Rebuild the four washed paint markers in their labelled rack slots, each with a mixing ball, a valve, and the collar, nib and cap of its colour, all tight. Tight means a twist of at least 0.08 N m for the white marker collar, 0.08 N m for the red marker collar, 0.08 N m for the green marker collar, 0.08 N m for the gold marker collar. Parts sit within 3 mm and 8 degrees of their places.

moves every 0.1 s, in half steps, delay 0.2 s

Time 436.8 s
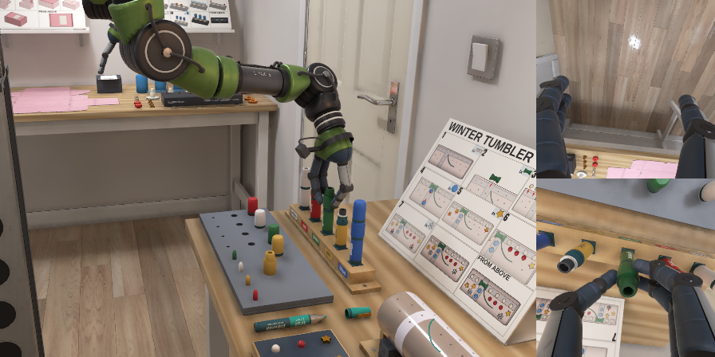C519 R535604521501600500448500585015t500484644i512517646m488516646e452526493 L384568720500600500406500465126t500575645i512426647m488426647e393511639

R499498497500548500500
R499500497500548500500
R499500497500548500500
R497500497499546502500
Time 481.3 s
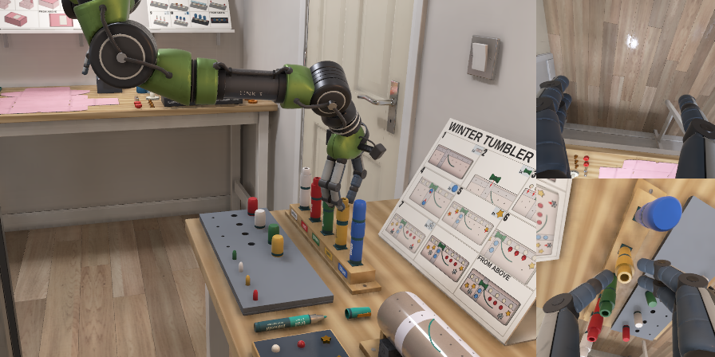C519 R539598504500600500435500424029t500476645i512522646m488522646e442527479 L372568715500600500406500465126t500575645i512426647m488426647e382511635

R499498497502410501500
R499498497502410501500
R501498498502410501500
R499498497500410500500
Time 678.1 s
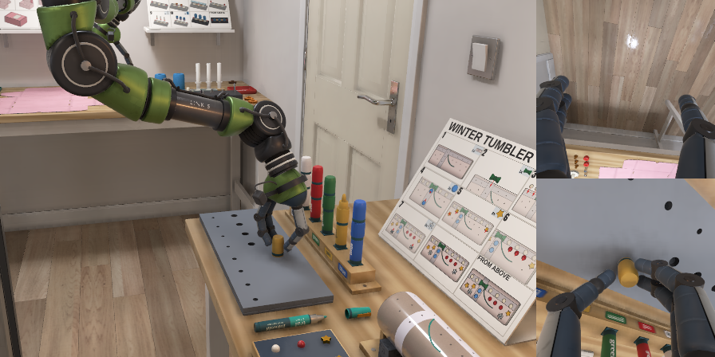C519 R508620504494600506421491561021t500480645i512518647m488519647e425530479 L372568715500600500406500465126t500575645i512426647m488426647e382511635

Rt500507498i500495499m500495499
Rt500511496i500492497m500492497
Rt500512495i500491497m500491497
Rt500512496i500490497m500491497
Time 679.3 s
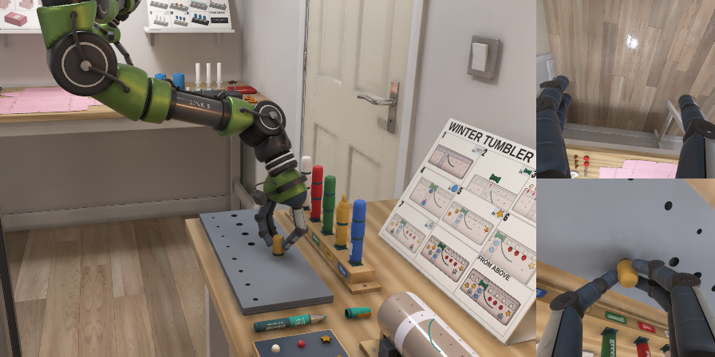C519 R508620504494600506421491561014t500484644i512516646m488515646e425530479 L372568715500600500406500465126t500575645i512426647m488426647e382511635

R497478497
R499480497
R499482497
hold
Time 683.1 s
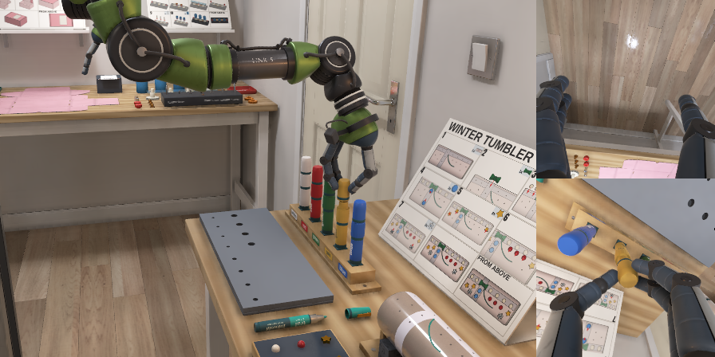C519 R539590504493599509421489560014t500484644i512516646m488515646e447525484 L372568715500600500406500465126t500575645i512426647m488426647e382511635

R500502496
R500502496
hold
R499502497
R499504497
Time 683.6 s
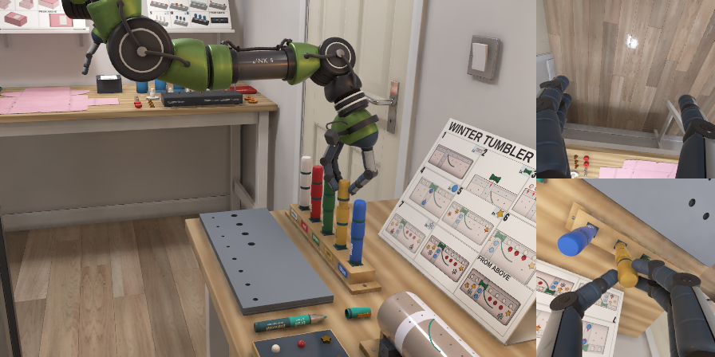C519 R539590504493599509421489560014t500484644i512516646m488515646e447525484 L372568715500600500406500465126t500575645i512426647m488426647e382511635

R499506497
R499508497
R499508497
R499508497
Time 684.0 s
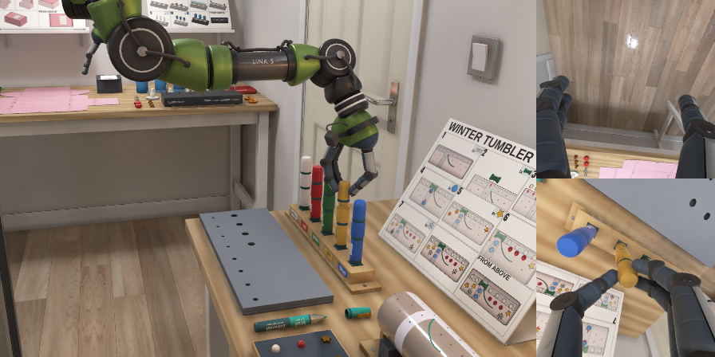C519 R539591504493599509421489560014t500484644i512516646m488515646e447525484 L372568715500600500406500465126t500575645i512426647m488426647e382511635

hold
hold
hold
R499502497t500511496i500488496m500490496
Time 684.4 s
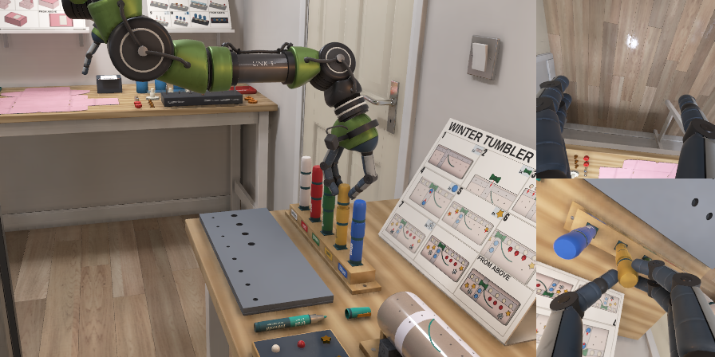C519 R539592504493599509421489560014t500484644i512516646m488515646e447525484 L372568715500600500406500465126t500575645i512426647m488426647e382511635

R500504496t500512495i500487495m500489495
R500506496
R499506497m500489496
R499506497t500513495
R499506497t500514495i500487495
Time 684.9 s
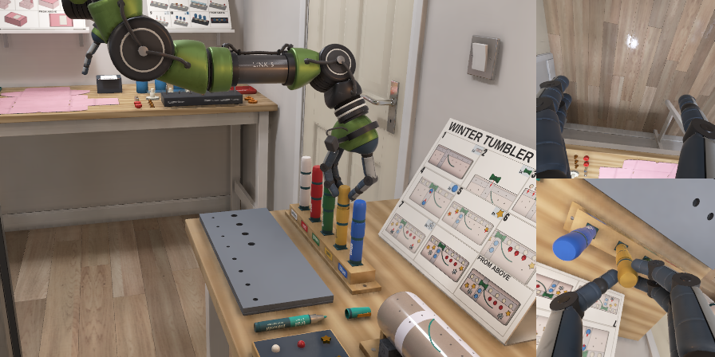C519 R540593504493599509421489560013t500484644i512515646m488514645e447525484 L372568715500600500406500465126t500575645i512426647m488426647e382511635

R499506497m500489496
R499508497
R499510497
R499512497
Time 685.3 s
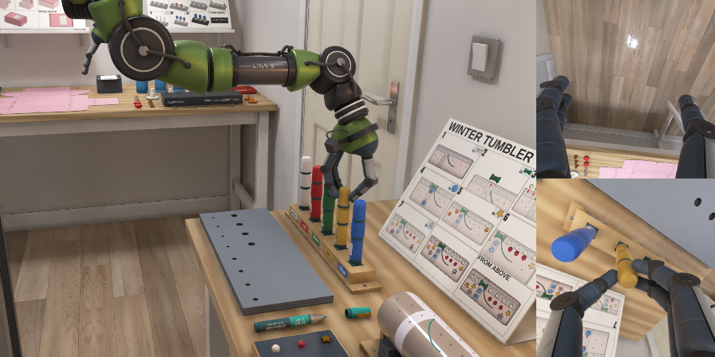C519 R540594504493599509421489560013t500484644i512515646m488514646e448525484 L372568715500600500406500465126t500575645i512426647m488426647e382511635

R497512497502500501500
R497510497
hold
R497508497500500500500
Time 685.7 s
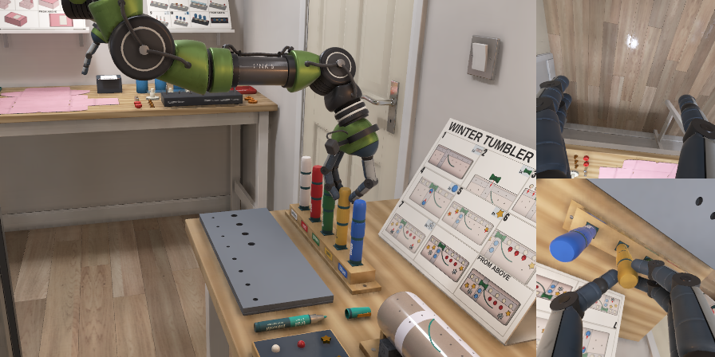C519 R540594504494599509421490560013t500484644i512515646m488514646e448524484 L372568715500600500406500465126t500575645i512426647m488426647e382511635

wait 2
R494506498
R494502498
R494498498
R497494497
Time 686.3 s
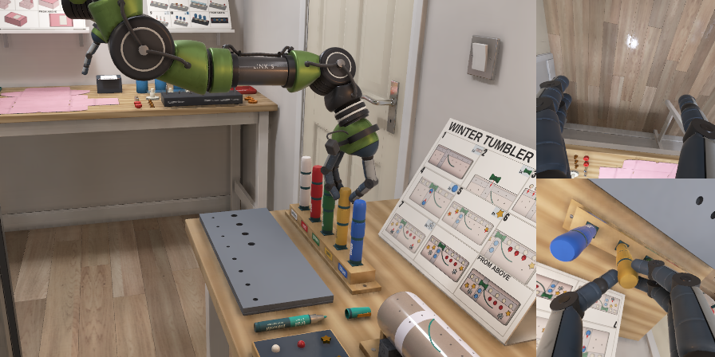C519 R540594504494599509421490560013t500484644i512515646m488514646e448524484 L372568715500600500406500465126t500575645i512426647m488426647e382511635

R497490497
R499488497
Rt500513495m500490496
hold
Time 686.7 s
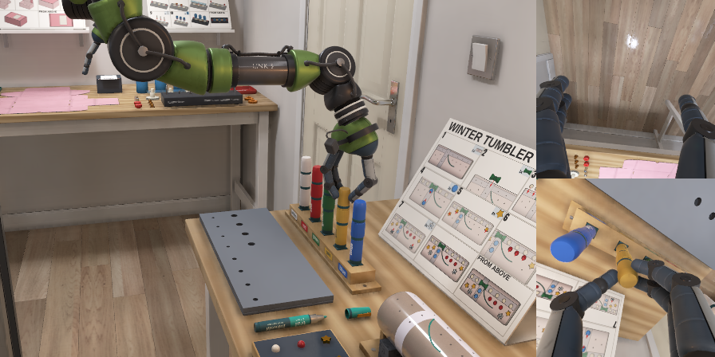C519 R540594504494599509421489560013t500484645i512515646m488514646e447525484 L372568715500600500406500465126t500575645i512426647m488426647e382511635

hold
hold
hold
R498502499
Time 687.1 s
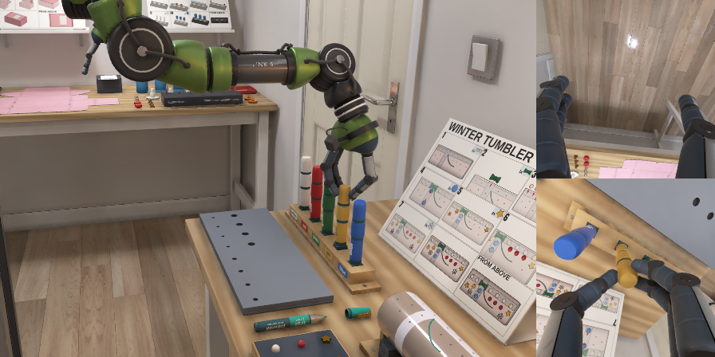C519 R540593504494599509421489560013t500484645i512515646m488514646e447525484 L372568715500600500406500465126t500575645i512426647m488426647e382511635

R498506499
R496508498
R497508497t500509497i500491497m500493498
Rt500503499i500497499m500497499
R499502497t500499500i500501500m500501500
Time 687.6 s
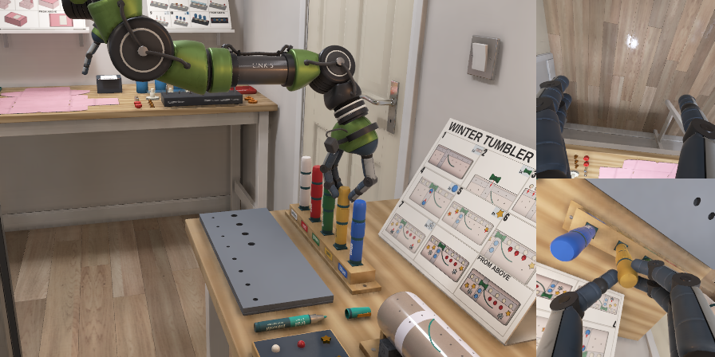C519 R539594504494599509421489560013t500484645i512515646m488514646e447525484 L372568715500600500406500465126t500575645i512426647m488426647e382511635

Rt500498500i500502500m500502500
Rt500497500i500503500m500503500
Rt500496500i500504500m500504500
Rt500493500i500507500m500507500
Ri500505500
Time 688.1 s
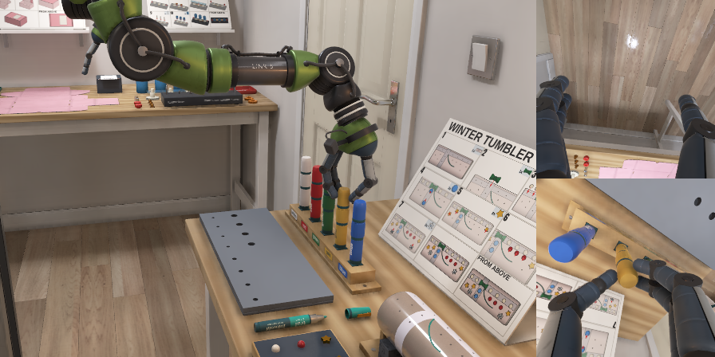C519 R539594504494599509421489560018t500482645i512517646m488517646e447525484 L372568715500600500406500465126t500575645i512426647m488426647e382511635

hold
hold
hold
hold
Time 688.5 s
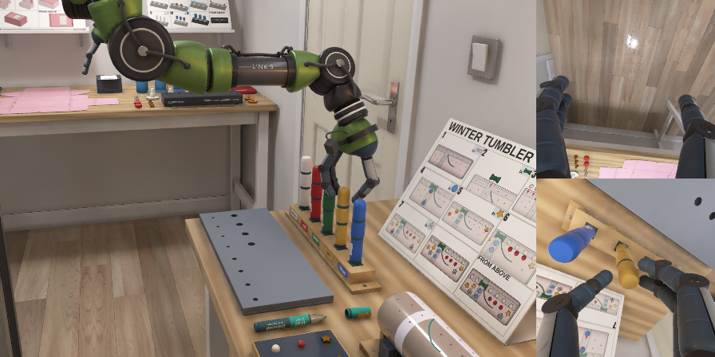C519 R539594504494599509421489560031t500475645i512523646m488523646e447525484 L372568715500600500406500465126t500575645i512426647m488426647e382511635

R499490497
R499480497
R499466497
R497460497
R488454497
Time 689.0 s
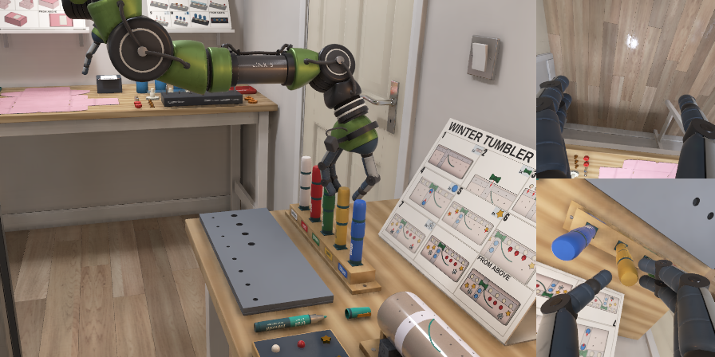C519 R540592504494599509421489560032t500475645i512523646m488524646e447525484 L372568715500600500406500465126t500575645i512426647m488426647e382511635

R473456497
R455466498500506500500
R438480497498512499500
R427490497496520498500
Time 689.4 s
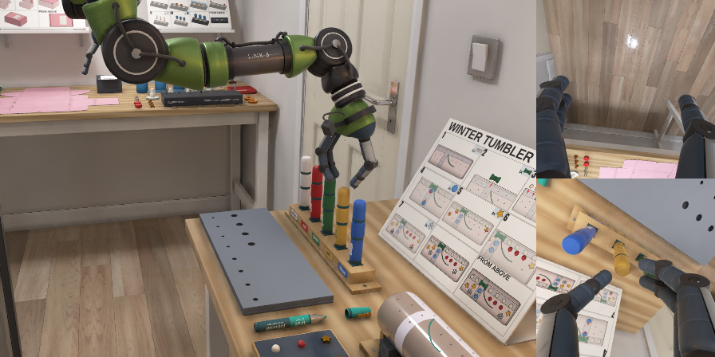C519 R537585504494599509421490560032t500475645i512523646m488524646e445526483 L372568715500600500406500465126t500575645i512426647m488426647e382511635

R420496498494524498500t500495500i500506500m500506500
R418498500494528499500t500489500i500512500m500512500
R418502498494530499500t500496500i500505500m500505500
R421502497494530499500t500491500i500510500m500510500
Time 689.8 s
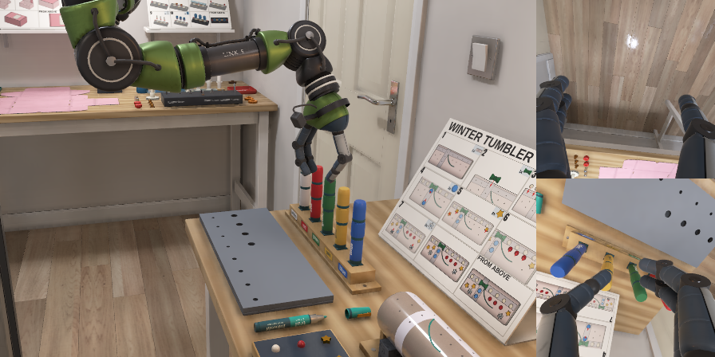C519 R525583504496600507428492569036t500473645i512526646m488526646e435528481 L372568715500600500406500465126t500575645i512426647m488426647e382511635

R424502496494530498500t500496500i500504500m500504500
R425502496494528498500t500487500i500512500m500512500
R426502499494528499500t500496500i500504500m500504500
R429502498496526500500t500490500i500510500m500510500
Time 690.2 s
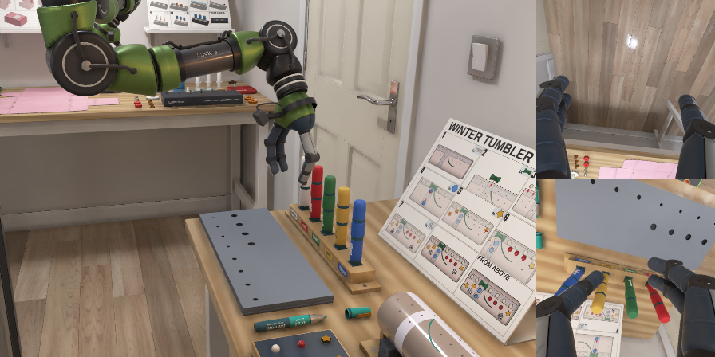C519 R511583504499600504442496581054t500464645i512535646m488535646e425530479 L372568715500600500406500465126t500575645i512426647m488426647e382511635

R432502497496524500500t500497500i500504500m500503500
R440502498496522498500t500489500i500512500m500511500
R448502500496518498500t500483500i500517500m500517500
R457502499t500476500i500522500m500522500
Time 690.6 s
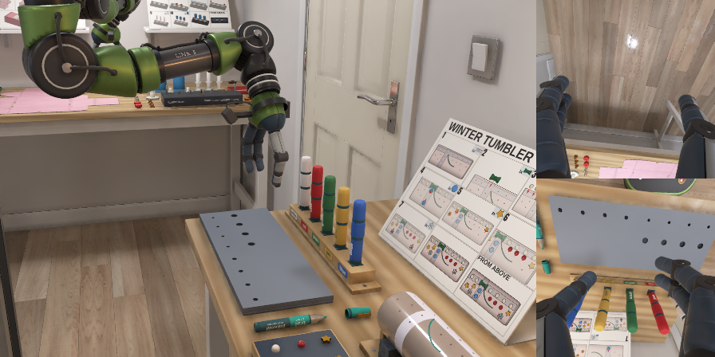C519 R499584504500600501455499589071t500455645i512543647m488543646e417531475 L372568715500600500406500465126t500575645i512426647m488426647e382511635

R466500498t500479501i500523500m500523500
R477500497
Rt500492500i500509500m500509500
Ri500503500m500504500
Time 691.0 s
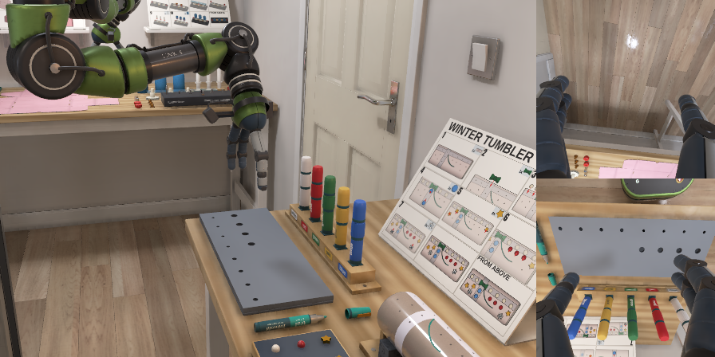C519 R492584504501600500461501592120t500431646i512568647m488568647e413531473 L372568715500600500406500465126t500575645i512426647m488426647e382511635

hold
hold
hold
hold
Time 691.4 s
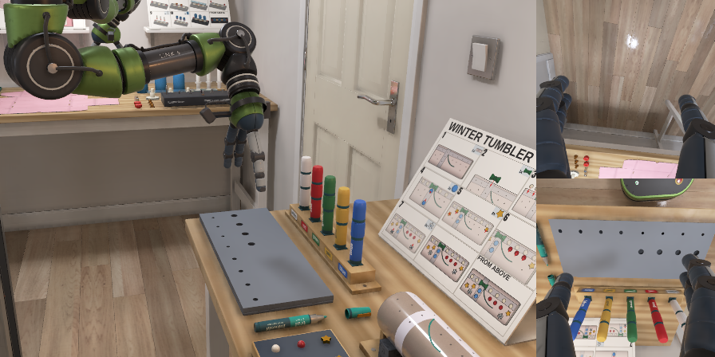C519 R491584504501600500461501592126t500425646i512574647m488574647e412530472 L372568715500600500406500465126t500575645i512426647m488426647e382511635

hold
hold
hold
hold
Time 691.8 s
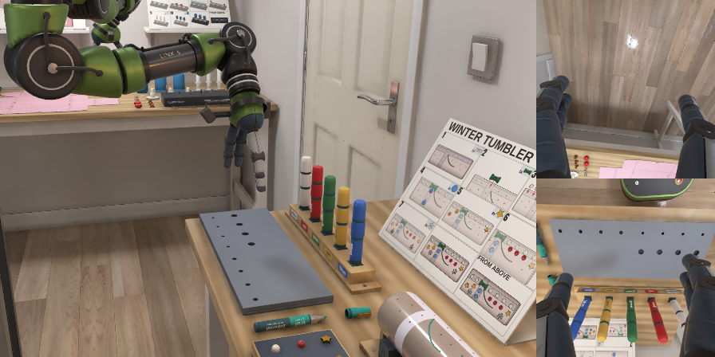C519 R491584504501600500461500592126t500425646i512574647m488574647e412530472 L372568715500600500406500465126t500575645i512426647m488426647e382511635

done
